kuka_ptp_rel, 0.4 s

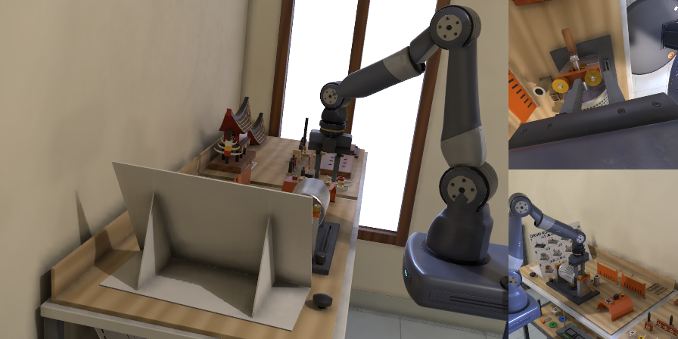R joints 23 20 101 0 58 67, 401 -147 176, 0 -1 -100, -100 0 0, 36. Torso joints 473. Base. Camera 350 1411 634, 15 -95 -28, -98 -18 9

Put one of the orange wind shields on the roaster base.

PTP_REL {A1 -6.21, A2 3.62, A3 -10.84, A4 -0.01, A5 7.36, A6 6.68}
GRIP(19.8)
